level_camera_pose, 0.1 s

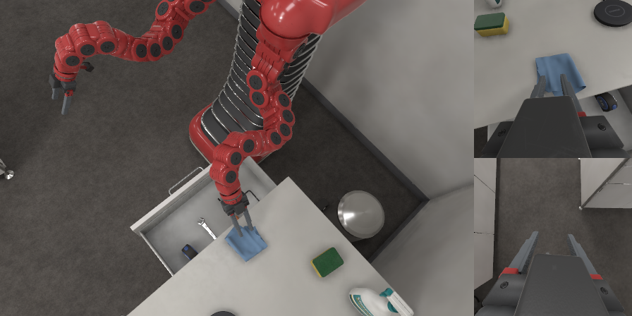R -514 1110 593, -39 87 -29, -59 0 80, 60. L 137 1178 180, 36 69 -63, -87 0 -50, 30. Camera 1395, 9 93 35, 100 -9 0
R372778398461587471441500580060 L534795295536569437413500450030

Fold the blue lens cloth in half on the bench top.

L533799296537569438414500449030
